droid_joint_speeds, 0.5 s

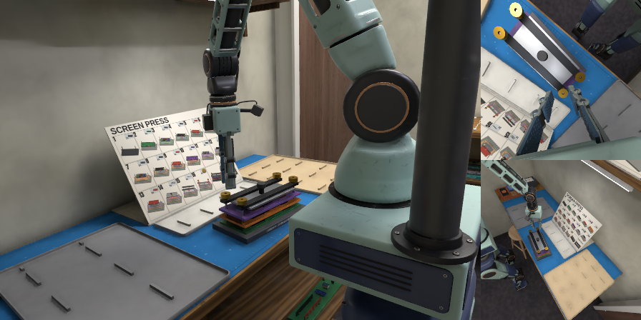R joints -20 23 -34 124 20 39 -80, 413 -70 143, 0 0 -100, -79 61 0, 37. Torso joints 430. Base. Camera -140 562 430, 60 -75 -28, -79 -62 -5

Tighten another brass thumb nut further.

[0.45, 0.01, 0.58, 0.02, -0.30, -0.14, -1.85, 0.73, -0.001, 0.000, 0.000, 0.000]
